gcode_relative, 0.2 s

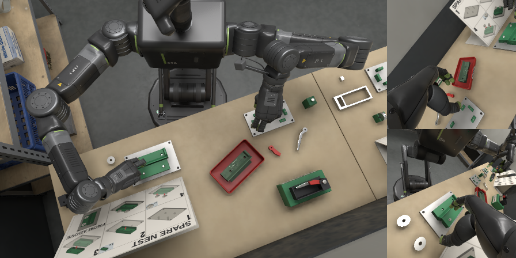R 511 -176 91, 0 0 -100, -66 75 1, 77, tips 15 1 124, 23 92 126, 7 95 125, -10 40 66, -21 39 60. L 330 246 192, 0 0 -100, -100 8 0, 52, tips 15 -13 124, 23 -80 125, 6 -81 125, -10 -41 66, -21 -39 59. Base. Camera 574 45 1009, -23 0 -97, -1 100 0

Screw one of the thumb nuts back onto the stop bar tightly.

T1 G91 G1 X3.7 Y-10.3 Z-3.4 A0.0 B0.0 C4.6 S60.7
T1 M100 (thumb) 0.2 8.4 0.4
T1 M100 (index) -0.2 -6.4 0.1
T1 M100 (middle) 0.0 -8.3 0.0
T2 G91 G1 X0.0 Y0.0 Z0.0 A0.0 B0.0 C0.0 S51.6
